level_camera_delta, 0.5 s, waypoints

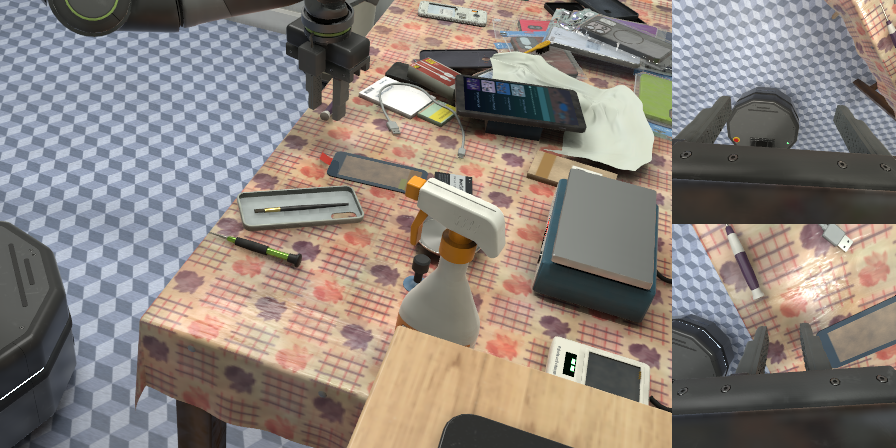R 43 570 991, 8 99 11, 80 0 -60, 33. L -113 381 1251, 0 100 0, 43 0 -90, 110. Camera 623, 6 62 78, 100 -10 0

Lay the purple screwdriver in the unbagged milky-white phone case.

R515527578500468500503 L500500501500500500500
